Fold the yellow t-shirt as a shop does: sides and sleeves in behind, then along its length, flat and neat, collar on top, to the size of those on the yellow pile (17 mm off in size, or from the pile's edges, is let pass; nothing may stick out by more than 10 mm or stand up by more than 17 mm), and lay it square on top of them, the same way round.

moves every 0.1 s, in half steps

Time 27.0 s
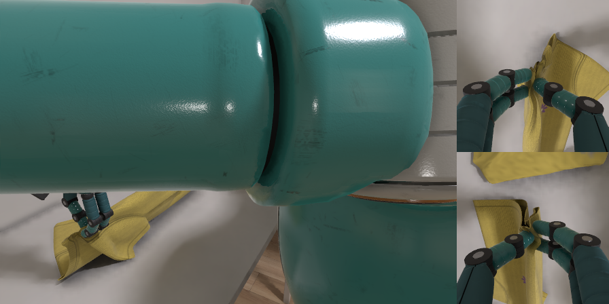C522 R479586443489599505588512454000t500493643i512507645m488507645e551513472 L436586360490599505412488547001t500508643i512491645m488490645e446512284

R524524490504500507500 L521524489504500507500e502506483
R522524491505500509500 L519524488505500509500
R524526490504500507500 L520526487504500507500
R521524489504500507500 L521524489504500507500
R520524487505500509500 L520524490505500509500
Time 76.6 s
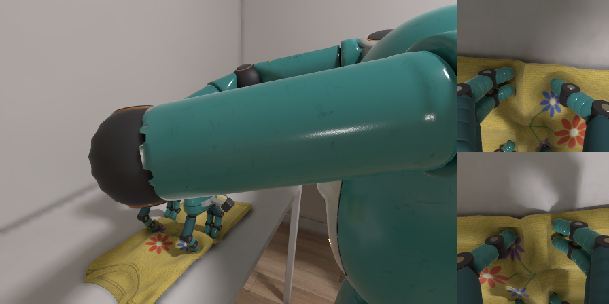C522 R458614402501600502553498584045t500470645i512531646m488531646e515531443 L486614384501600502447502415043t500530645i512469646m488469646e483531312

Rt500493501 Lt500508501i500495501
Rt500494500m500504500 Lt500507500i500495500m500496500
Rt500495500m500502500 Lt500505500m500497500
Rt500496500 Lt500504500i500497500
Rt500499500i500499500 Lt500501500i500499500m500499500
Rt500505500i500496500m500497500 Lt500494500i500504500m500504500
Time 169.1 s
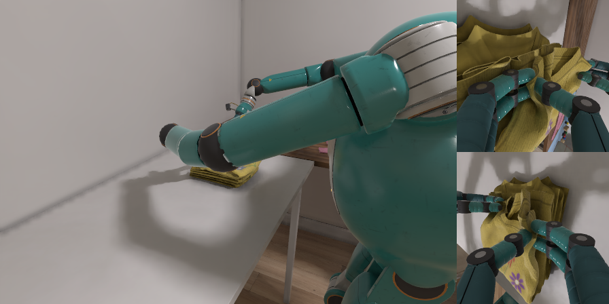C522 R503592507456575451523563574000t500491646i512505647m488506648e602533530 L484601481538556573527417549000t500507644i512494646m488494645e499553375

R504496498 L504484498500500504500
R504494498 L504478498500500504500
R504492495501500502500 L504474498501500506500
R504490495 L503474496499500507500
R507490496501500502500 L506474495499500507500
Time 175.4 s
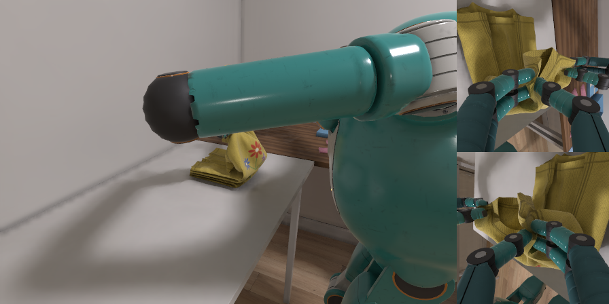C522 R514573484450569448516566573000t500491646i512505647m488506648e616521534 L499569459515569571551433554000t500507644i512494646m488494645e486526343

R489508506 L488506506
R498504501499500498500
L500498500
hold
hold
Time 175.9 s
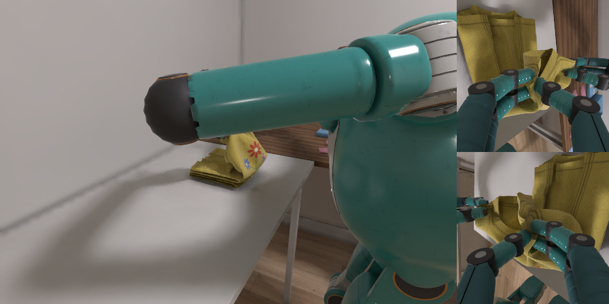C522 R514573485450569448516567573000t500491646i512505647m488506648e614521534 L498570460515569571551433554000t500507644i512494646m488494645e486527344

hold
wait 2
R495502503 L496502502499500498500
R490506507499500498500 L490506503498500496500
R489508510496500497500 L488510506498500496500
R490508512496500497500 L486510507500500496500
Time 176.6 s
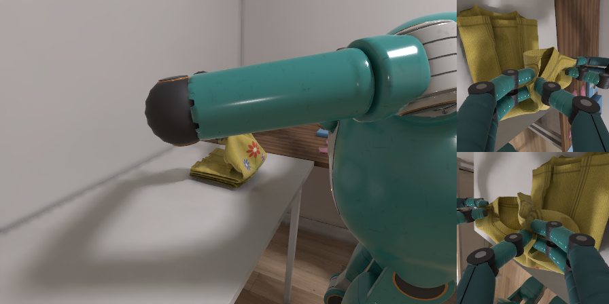C522 R512574486451569447517567572000t500491646i512505647m488506648e613523534 L496572461516569570549433555000t500507644i512494646m488494645e486528345

R490510512498500496500 L483510507500500496500
R489510513498500496500 L482510505
R489512513496500497500 L481512507500500496500
R488512515496500497500 L480514510500500496500
R486514516496500497500 L480516510500500496500
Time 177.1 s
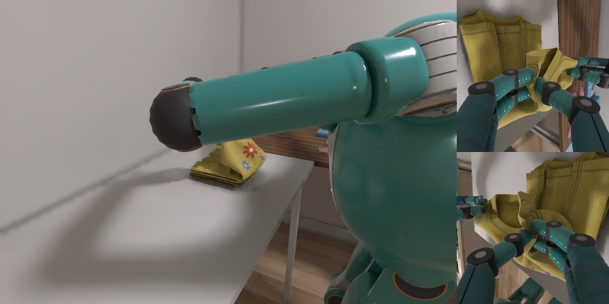C522 R509577490453569445519569570000t500491646i512505647m488506648e610526533 L491575463519569570547431555000t500507644i512494646m488494645e486531347

R486514516496500497500 L480516508500500496500
R486514516495500496500 L480516508499500494500
R486514516 L477516508497500495500
R484516517498500496500 L478518509498500496500
R484516517495500496500 L480518508500500496500
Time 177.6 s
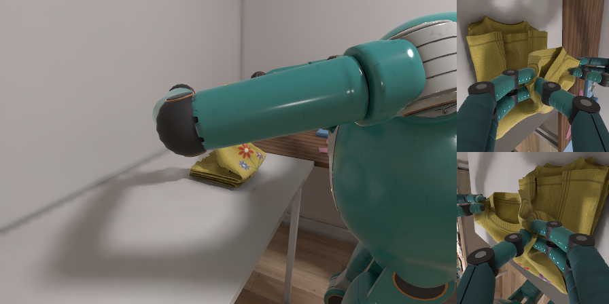C522 R506581494455569443521570568000t500491646i512505647m488506648e606530531 L486579465522569569544429556000t500507644i512494646m488494645e487535352

R484516517495500496500 L479520507500500496500
R486518516496500497500 L478520505500500496500
R486516516498500496500 L479520507499500494500
R485516515498500496500 L481520507
R485518515496500497500 L481520507498500496500
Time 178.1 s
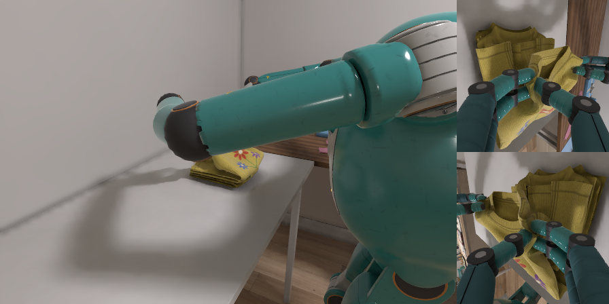C522 R501586499458568440523572565000t500491646i512505647m488506648e600533529 L480585467526568569540428556000t500507644i512494646m488494645e489539356

R487518514496500497500 L480520506498500496500
R489516513496500497500 L480520506500500496500
R488516511498500496500 L483522507500500496500
R488516511498500496500 L485522506
R488514511 L487518505499498498500
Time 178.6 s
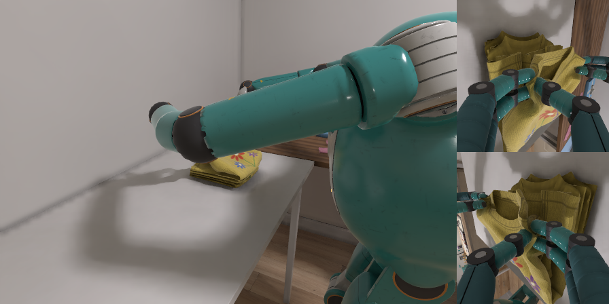C522 R498590502460568438525573563000t500491646i512505647m488506648e594537526 L476590469529567568538427556000t500507644i512494646m488494645e491542362

R489514510497500499500 L488514504500498496500
R493514508496500497500 L488514504
R493512508 L488514504499500498500
R493510508 L490512503499500498500
hold
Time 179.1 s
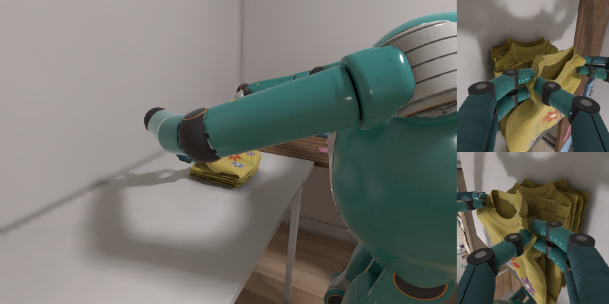C522 R496594504461567437526574562000t500491646i512505647m488506648e590539524 L473594470530567568536426557000t500507644i512494646m488494645e492544366

hold
hold
hold
hold
R499504503499500498500 L498504501
R499506503 L496508502
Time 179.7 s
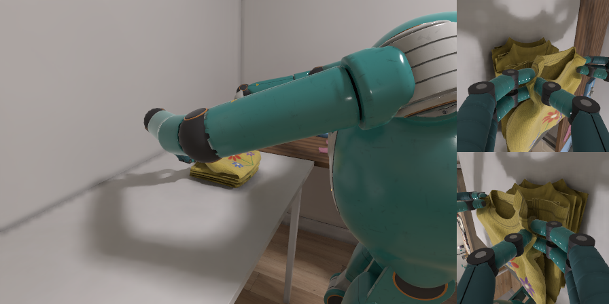C522 R496594505461567437526574562000t500491646i512505647m488506648e589539524 L472594470530567568536426557000t500507644i512494646m488494645e492544366

R498510501 L496512502499502498500
R496512502 L496512500
R496512502 L496512500
R496510502499500498500 L496512500
R497510504 L496512502
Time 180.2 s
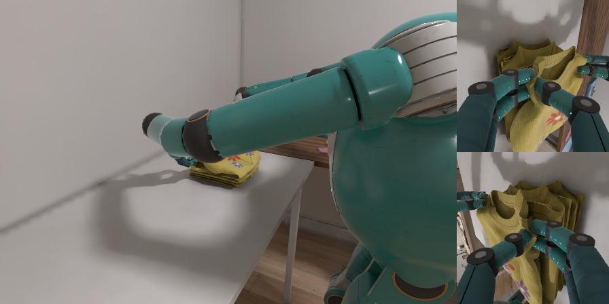C522 R495597505462567436527574561000t500491646i512505647m488506648e587541522 L471598470531567568535426557000t500507644i512494646m488494645e493545369

R497510504 L496512502499498498500
R496510502 L496510502
R496506502 L496508502
R498502501 L498504501
hold
hold
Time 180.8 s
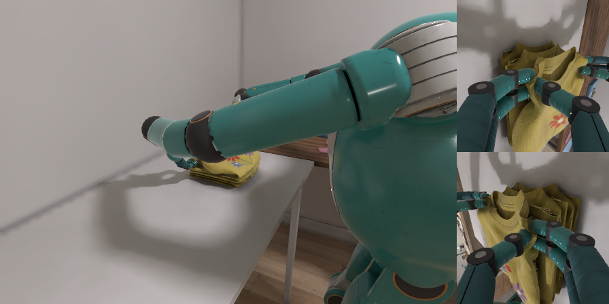C522 R494599506462567436527574561000t500491646i512505647m488506648e586542521 L470600470531567568534426557000t500507644i512494646m488494645e494546371

hold
R502492499502498504500 L502490499502504504500
R504484498504494507500 L506482499504506507500
R505478497507492510500 L508474498504508512500
R506476495507492510500 L512474496505508513500
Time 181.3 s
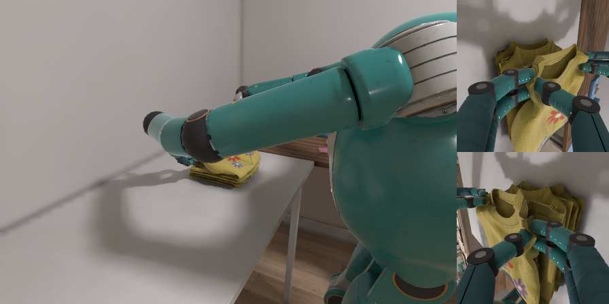C522 R495595505461568437521573566000t500491646i512505647m488506648e588540523 L472596470530567568542427554000t500507644i512494646m488494645e493545368

R508474494506490512500 L512468496506510515500
R510472493508490516500 L513468495506512515500
R511470492511488517500 L515464494507512517500
R513470491513486516500 L517464493507512519500
R515470490514486518500 L518462491508514523500
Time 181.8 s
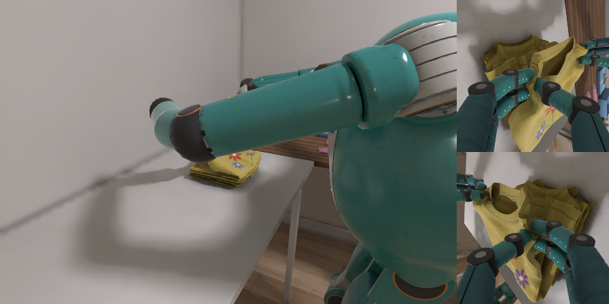C522 R498588503459568439505568573000t500491646i512505647m488506647e595537527 L475587469527567569557431545000t500507644i512494646m488494645e490541361

R520468490515484519500 L520462490508516523500
R523466488516482523500 L525460487508518525500
R526466484516482523500 L529458487508518528500
R527466483518482522500 L533458485507518530500
R527466483521482523500e540472513 L535460484507520530500
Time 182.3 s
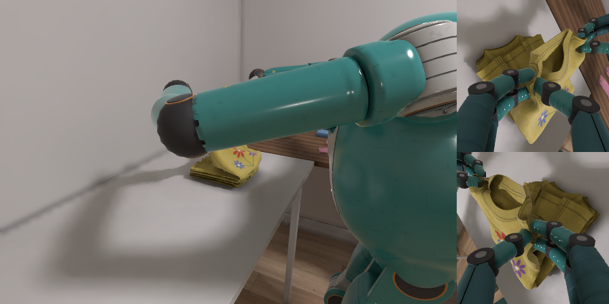C522 R505578499454569444477552583000t500492646i512505647m488505647e605532531 L483575465520569570581448528000t500507644i512494646m488494645e487535352

R529468483521480523500e540472513 L536466483507520530500
R531470482521480523500 L538470482507520530500
R535478480521480523500 L541478483504520529500
R533478481521482523500 L539474484504518529500e496470479
R534482482520482521500 L541478483503518528500
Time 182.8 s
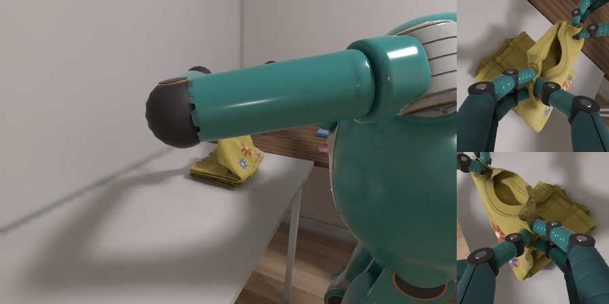C522 R513571494448569450454527585000t500492646i512505647m488505647e616526534 L493568460512570571596473510000t500507644i512494646m488494645e486529345

R534486482521482518500 L540482481503518528500
R533486481520484517500 L538484482505516527500
R535486480520484517500 L536486483504516525500
R534488482517484516500 L538488482501516524500
R533490485517486516500 L535488482501514524500
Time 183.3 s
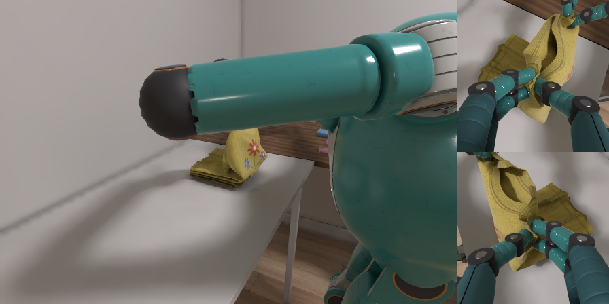C522 R522568489444570455439503579000t500492646i512505647m488505647e626520534 L504564455506570572600497495000t500507644i512494646m488494645e486524340

R531492486516488514500 L534492482500512522500
R527492486515488512500 L530494484500512518500
R524494485512488510500 L528494488499512516500
R520496487511490508500 L522496491501508515500
R512498494 L513498495500504509500
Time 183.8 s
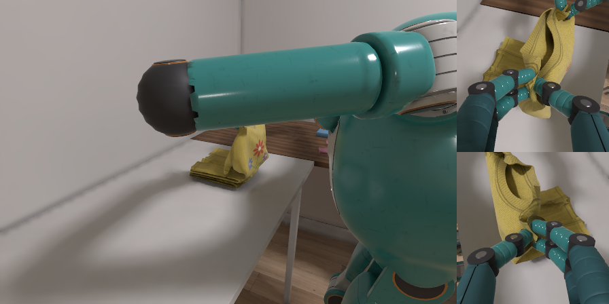C522 R528566486442569458432487573000t500492646i512505647m488505647e633516534 L510562452501569572598513486000t500507644i512494646m488494645e486523339

hold
R500502500500500500500
L500500500
R500500500
hold
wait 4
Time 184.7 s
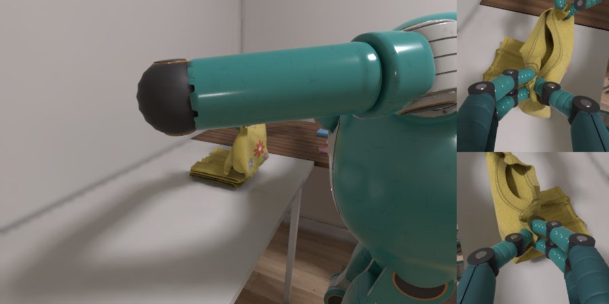C522 R529566486441569458432486572000t500492646i512505647m488505647e633516534 L511562452501570572598513485000t500507644i512494646m488494645e486522339

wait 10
R498500501
R496500502 L496500502 B498500500
R493500504 L493500504 B496500500
R489500506 L489500506 B494500500
R486500507 L486500507 B492500500
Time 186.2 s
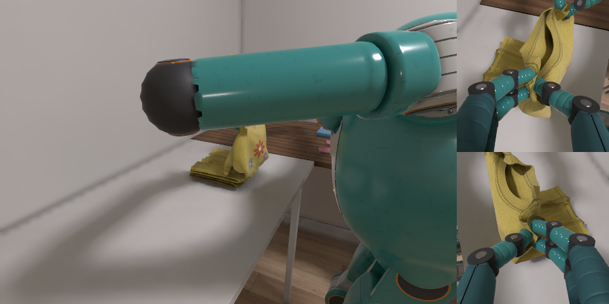C522 R528566486441569458432486572000t500492646i512505647m488505647e633517533 L511562452501570572598513485000t500507644i512494646m488494645e487522339

R482500509 L482500509 B490500500
R480498510 L480498510 B488500500
R479498511 L479500511 B487500500
R477500512 L477500512 B485500500
R473502514 L473500514e499492507 B484500500
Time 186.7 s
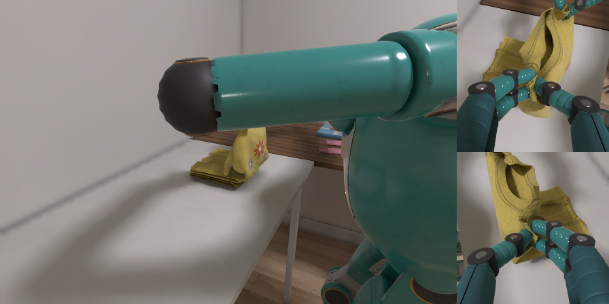C522 R529566485442570458432486572000t500492646i512505647m488505647e635520530 L511562452501570572598513485000t500507644i512494646m488494645e493522337

R473500514 L473500514501500502500e499490507 B484500500
R473498514 L473498514 B485500500
R474502516 L473500514 B485500500
R473500514 L473500514 B485500500
R475498513e479502499 L474500511 B486500500
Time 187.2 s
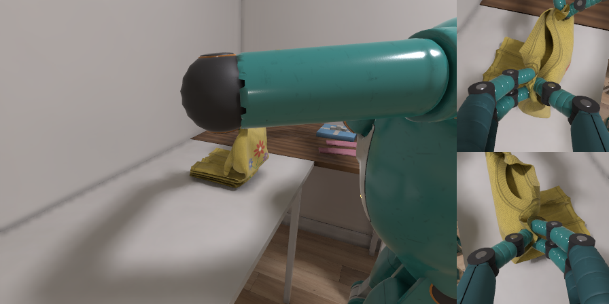C522 R529566485442569458432486572000t500492646i512505647m488505647e636523526 L511562452501570572598514485000t500507644i512494646m488494645e500521336

R479500511 L478500509 B488500500
R480500510 L480500510 B489500500
R482502509 L482500509 B490500500
R488500506 L488500506 B493500500
R491500505 L493500504 B495500500
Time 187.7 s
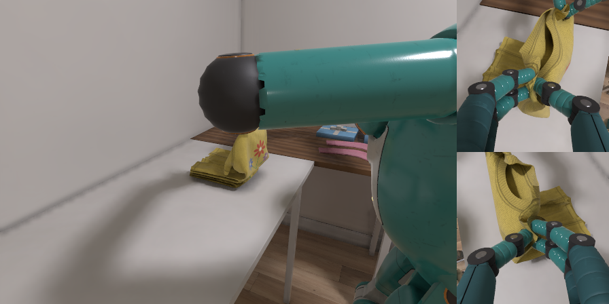C522 R529566485441569458432486572000t500492646i512505647m488505647e637524523 L512562451501570572598514485000t500507644i512494646m488494645e505521335

L493500504
hold
hold
hold
hold
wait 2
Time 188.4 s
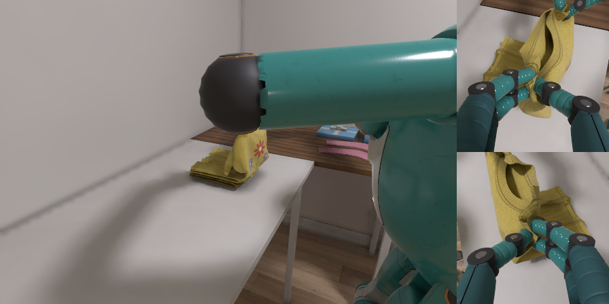C522 R529566485441569458432486572000t500492646i512505647m488505647e637524523 L511562452501570572598514485000t500507644i512494646m488494645e505521335

R507500496504496500500 L507500496497504504500
R515500490508494503500 L517502493497508506500
R520500487511492503500 L524502490496508509500
R523502488512490501500 L528502488494508510500
R525504487513490500500 L529502487493510513500
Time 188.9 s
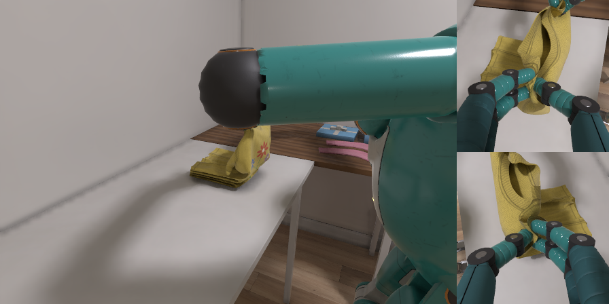C522 R534567483443572460428479566000t500492646i512505647m488505647e639522523 L517563449500572569595521478000t500507644i512494646m488494645e505519335

R525506487514488502500 L530506489493512513500
R526506484514486502500 L530508489493514513500
R527508483516486501500 L532508488491514514500
R528510485517486502500 L533510485491516514500
R528510485517484502500 L535512484491516514500
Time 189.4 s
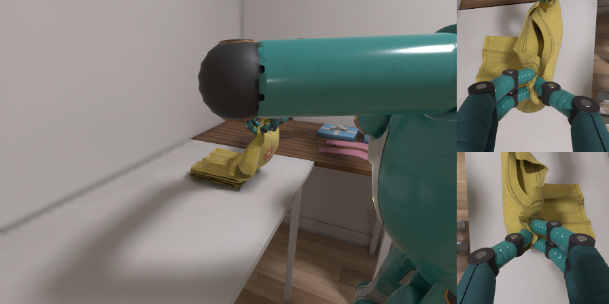C522 R541569479447577465421469553000t500492646i512505647m488505647e642520523 L525565445500577564588530464000t500507644i512494646m488494645e505517336

R530512484518482500500 L534512482490518514500
R530514484518482500500 L535512484490518514500
R530516484518482500500 L535516484490518514500
R530522484518480500500 L536520483490520514500
R530524484518478500500 L536526483490522514500
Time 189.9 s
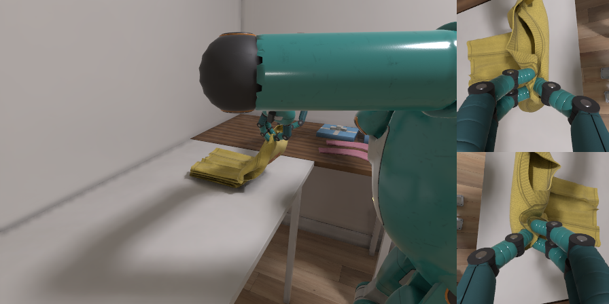C522 R548573475452582469414462534000t500492646i512506647m488504647e645518524 L534569441499582557577537448000t500507644i512494646m488494645e505515339

R531528486517476498500 L534532482487522514500
R530530484517476498500 L533534481487522514500
R529530483518478500500 L531534482489524513500
R527530486518478500500 L528536485490524512500
R525532487515478499500 L527538486490522512500
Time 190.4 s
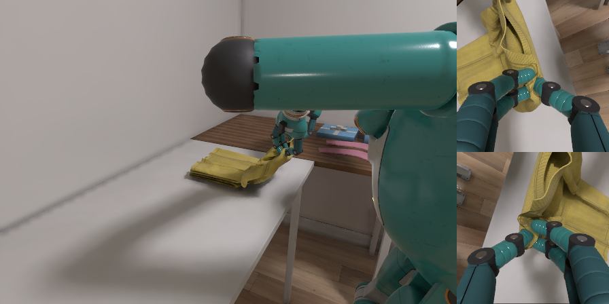C522 R557582470459587474409459506000t500492646i512506647m488504647e645520523 L543580436500588548557540428000t500507644i512494646m488494645e505516344

R524534490512478498500 L525538487490522512500e501504520
R522534491512478498500 L522538486492524511500e503504519
R519534493513478500500 L520538487492524511500e502508517
R519534493513478500500 L519542485492522511500e502514517
R518532495511480499500t500524486 L516540487494522510500e503514514
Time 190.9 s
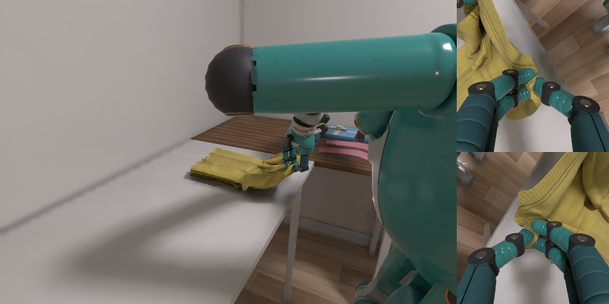C522 R563591468465591476410461483000t500492646i512506647m488504647e644524523 L549591432500591542536539415000t500507644i512494646m488494645e506519349

R516532496509482500500 L514540488493520508500e502514512
R512534498509484500500 L511540490495518507500e504516512
R511534499509486500500 L509538491497516506500
R511532499506488499500 L505534493497514506500
R510532497504490500500 L504532495496512505500
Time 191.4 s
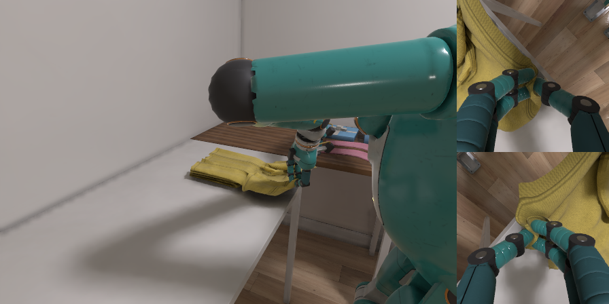C522 R566600467468592478413462469000t500492646i512506647m488504647e643528523 L551600430500592539521538410000t500507644i512494646m488494645e507523352

R508532498504492500500 L504532495497510504500
R506530499504492500500 L504530495497510504500
R504526498 L503528496497508504500
R504526498502496499500 L501524497499506503500
R503524501502496499500 L501522497498504501500
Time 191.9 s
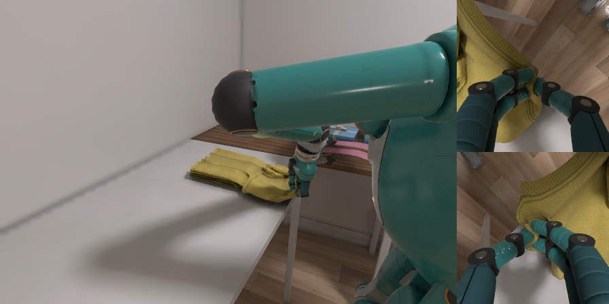C522 R568608466470593478415464462000t500492646i512506647m488504647e642532522 L552608429501593537511536407000t500507644i512494646m488494645e508527353

R501520502503496501500 L501518497498504501500
R501512502 L502510499
L500504500
hold
L499500498
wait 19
R498502501t500520489i500485492m500485492 L499502498t500485491i500512494m500512494
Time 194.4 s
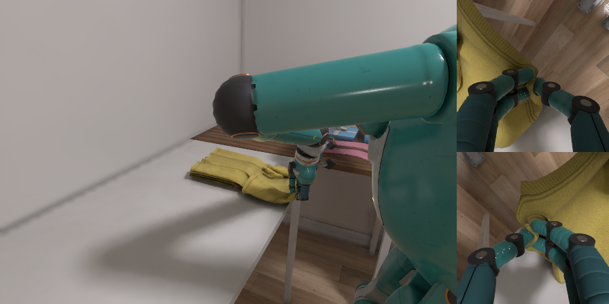C522 R568610466470593479416464460000t500492646i512506647m488504647e642534522 L552610429501593536510536407000t500507644i512494646m488494645e508529354

Rt500505496i500498497m500498497 L499504498t500497497i500501498m500501498
R500502500t500494499i500508499m500509499 Lt500508501i500492501m500493501
Rt500491500i500509500m500511500 Lt500510501i500490501m500491501
Rt500490501i500510501m500511500 Lt500511502i500490501m500492501
Rt500494501i500506501m500506501 Lt500506501i500493501
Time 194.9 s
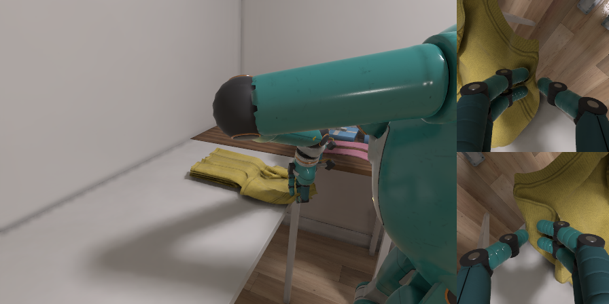C522 R567611467470593479416464460012t500485645i512514647m488514647e642534522 L552611429501593536510536407012t500515645i512486646m488486646e508529354

Rt500498500i500502500m500502500 Lt500501500i500498500m500498500
Lt500499500
Rt500498500i500502500m500502500 Lt500502500i500498500m500498500
R500498500 L500498500502500499500
R500496500497500499500t500496500i500504500m500504500 L500496500t500505500i500496500m500495500
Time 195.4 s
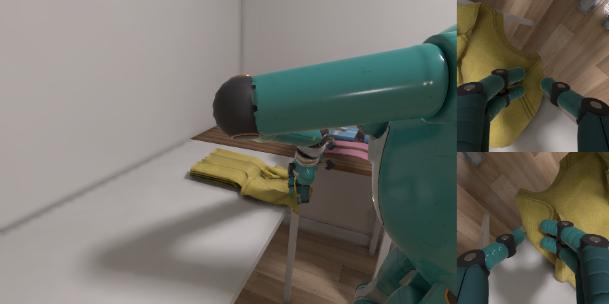C522 R567611467470593479416464460019t500482646i512517647m488517647e642534522 L552611429501593536510536407019t500518645i512482646m488483646e508529353

R499494503t500496500i500504500m500504500 L497494499502500499500
R499490503496502500500 L497490499504500498500t500504500i500496500m500496500
R500482504491506500500t500496500i500504500m500504500 L495482498504500495500t500503500m500497500
R498476505487508500500 L495474498507498492500t500504500i500496500m500496500
R497470508483510498500t500497500i500504500m500503500e513468504 L492468497509496486500
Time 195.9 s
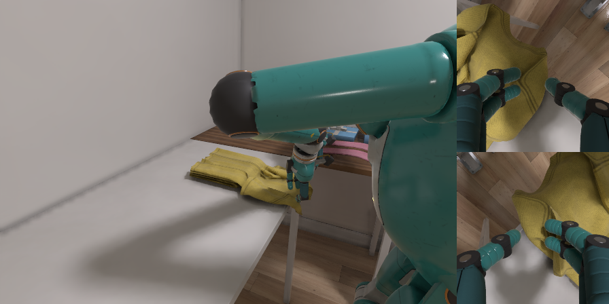C522 R567607467469591474414461466029t500476646i512522647m488522647e645531522 L551607429504592540512539409029t500524645i512478647m488477646e507527349

R497466511479514495500t500497500m500503500e514466506 L489468497510494484500t500504500i500496500m500496500
R497466511477514494500t500496500i500504500m500504500e515472503 L487468498510494484500m500497500
R497474508477514494500 L487472498509492482500t500504500i500496500m500496500
R494472510478516496500t500495500i500505500m500505500 L482472500510490481500t500504500i500496500m500496500
R495480512477518491500t500497500i500503500m500503500 L482478500508488480500t500504500i500496500m500496500
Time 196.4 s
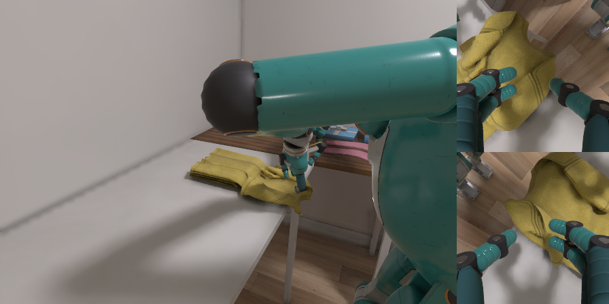C522 R566598470469586460409461486038t500472646i512527647m488527647e649524523 L548598428515586548525544414040t500529645i512473647m488472646e505523338

R490480512477518490500t500495500i500505500m500505500e517516498 L483480502507488478500t500504500i500495500m500496500
R489480513477518490500t500497500e521540493 L481480503507488478500t500504500i500496500m500496500
R489482513477520490500t500494500i500506500m500506500e517536493 L479482502507486478500t500505500i500495500m500495500
R486482512477520490500t500497500i500503500m500503500 L477484503506486477500i500496500
R485486510478518489500t500494500i500506500m500506500 L477486503506486477500t500505500i500494500m500494500
